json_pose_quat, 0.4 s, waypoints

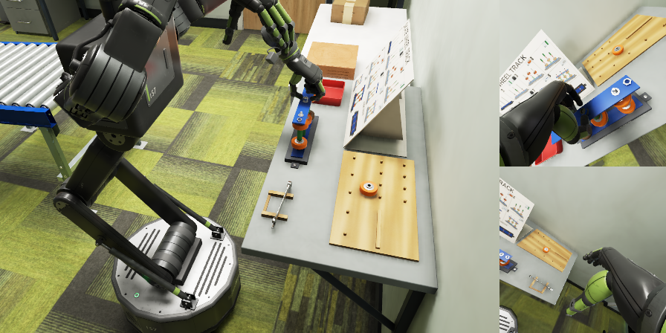R 405 -134 1282, 0 0 -100, 100 0 0, 96, tips 15 -12 123, 21 106 124, 4 106 125, -13 107 122, -28 104 102. L 460 211 948, -1 0 -100, -100 5 1, 10, tips 17 -29 107, 18 -65 108, 6 -43 74, -10 -40 66, -21 -39 60. Base. Camera 595 -816 1599, -22 71 -67, 96 27 -3
{"right": {"position": [0.405, -0.134, 1.282], "rotation": [0.001, -0.707, -0.707, 0.001], "gripper": 0.096, "thumb": [0.015, -0.012, 0.123], "index": [0.021, 0.106, 0.124], "middle": [0.004, 0.106, 0.125], "ring": [-0.013, 0.107, 0.122], "little": [-0.028, 0.104, 0.102]}, "left": {"position": [0.460, 0.211, 0.948], "rotation": [0.000, 0.691, -0.723, -0.004], "gripper": 0.010, "thumb": [0.017, -0.029, 0.107], "index": [0.018, -0.065, 0.108], "middle": [0.006, -0.043, 0.074], "ring": [-0.010, -0.040, 0.066], "little": [-0.021, -0.039, 0.060]}, "base": [0.000, 0.000, 0.000]}

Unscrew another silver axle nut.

{"left": {"position": [0.463, 0.210, 0.946], "rotation": [0.001, 0.453, -0.892, -0.002], "gripper": 0.011, "thumb": [0.018, -0.029, 0.107], "index": [0.017, -0.065, 0.108], "middle": [0.006, -0.044, 0.073], "little": [-0.021, -0.039, 0.059]}, "base": [0.000, 0.000, -0.001]}
